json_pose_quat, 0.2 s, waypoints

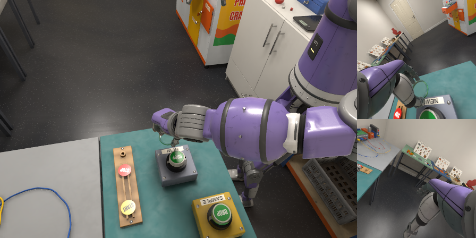R 400 -126 341, 0 0 -100, 100 0 0, 96, tips 15 -12 123, 21 106 124, 4 106 125, -13 107 122. L 505 257 101, 5 -5 -100, -59 81 -7, 45, tips 16 -16 124, 24 -76 125, 6 -75 125, -10 -40 60. Camera 504 661 649, -4 -65 -76, -100 -1 7
{"right": {"position": [0.400, -0.126, 0.341], "rotation": [0.000, -0.707, -0.707, 0.000], "gripper": 0.096, "thumb": [0.015, -0.012, 0.123], "index": [0.021, 0.106, 0.124], "middle": [0.004, 0.106, 0.125], "ring": [-0.013, 0.107, 0.122]}, "left": {"position": [0.505, 0.257, 0.101], "rotation": [0.014, -0.309, 0.950, -0.033], "gripper": 0.045, "thumb": [0.016, -0.016, 0.124], "index": [0.024, -0.076, 0.125], "middle": [0.006, -0.075, 0.125], "ring": [-0.010, -0.040, 0.060]}}

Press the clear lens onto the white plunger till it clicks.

{"left": {"position": [0.485, 0.295, 0.115], "rotation": [0.015, -0.296, 0.954, -0.051], "gripper": 0.030, "thumb": [0.017, -0.038, 0.120], "index": [0.023, -0.065, 0.123], "middle": [0.006, -0.064, 0.122], "ring": [-0.010, -0.040, 0.058]}}
